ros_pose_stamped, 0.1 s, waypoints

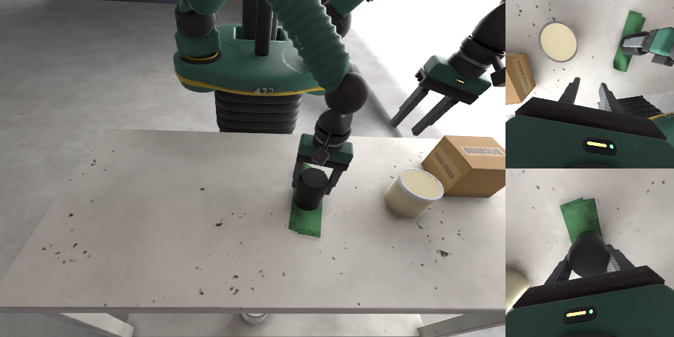R 464 117 57, 0 0 -100, -27 -96 0, 74. L 397 327 203, -6 -20 -98, -27 -94 21, 45. Base. Camera 834 -67 531, -67 5 -74, 3 100 4
right_pose: {position: {x: 0.4642, y: 0.1174, z: 0.0574}, orientation: {x: 0.991, y: -0.137, z: 0.000, w: 0.002}}
right_gripper: {position: 0.0741}
left_pose: {position: {x: 0.3971, y: 0.3267, z: 0.2028}, orientation: {x: 0.985, y: -0.139, z: -0.015, w: 0.103}}
left_gripper: {position: 0.0445}
base: {forward: 0.0000, left: 0.0000, turn_left: 0.000}

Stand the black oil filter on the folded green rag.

right_pose: {position: {x: 0.4640, y: 0.1185, z: 0.0584}, orientation: {x: 0.991, y: -0.132, z: 0.002, w: 0.002}}
right_gripper: {position: 0.0951}
left_pose: {position: {x: 0.3968, y: 0.3259, z: 0.2033}, orientation: {x: 0.985, y: -0.139, z: -0.016, w: 0.103}}
